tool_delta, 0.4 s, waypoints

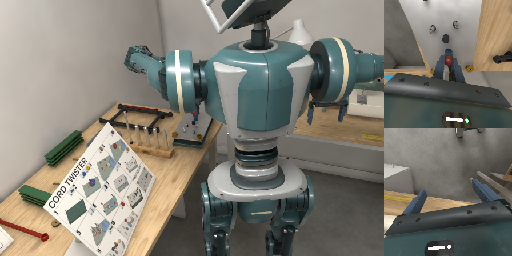R 479 703 1069, 0 100 0, -100 0 -3, 110. L -41 774 1316, 8 99 11, -79 -1 61, 17. Base. Camera 869, -4 55 83, 100 7 0

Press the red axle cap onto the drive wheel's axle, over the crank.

R500500500 L500500500500500500533 B500500500
